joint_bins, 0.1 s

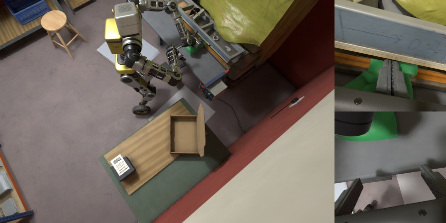R joints 67 21 -104 110 -149 62 -112, 396 40 820, 43 33 -84, 61 -79 0, 100. L joints 73 16 -120 71 -158 76 126, 595 200 799, 71 48 -51, 56 -83 0, 2. Torso joints 427. Base. Camera 234 -942 2233, 2 33 -95, 100 -5 0

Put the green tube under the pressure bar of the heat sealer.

128 128 128 128 128 128 128 232 127 128 128 126 127 127 128 0 128 128 128 128
